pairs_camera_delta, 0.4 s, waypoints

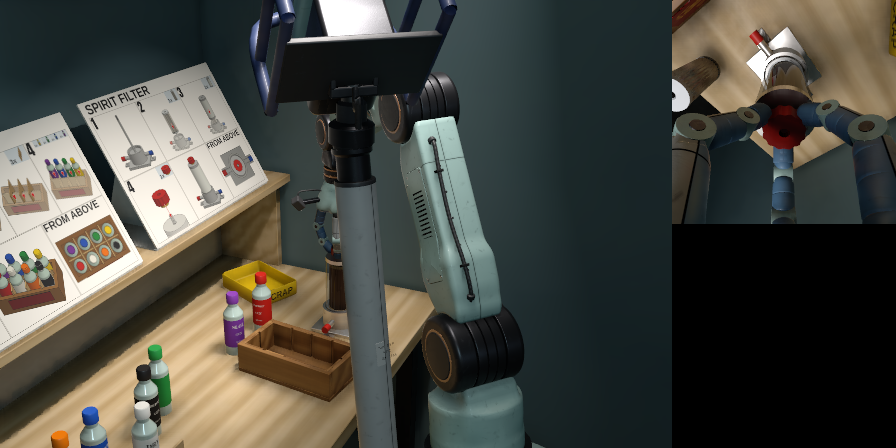R 5 50 1684, 0 93 37, 6 -37 93, 26, tips 0 -20 146, 17 10 146, -20 11 146. Base. Camera 871, -1 -92 -38

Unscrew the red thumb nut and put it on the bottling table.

position x=+0 y=+0 z=+1 rotation rx=-0.1 ry=-20.1 rz=-8.3 grip=-15 thumb thumb_x=+0 thumb_y=+21 thumb_z=-11 index index_x=-28 index_y=-17 index_z=-19 middle middle_x=+27 middle_y=-15 middle_z=-17 | base forward=+0 left=+0 turn_left=+0.0
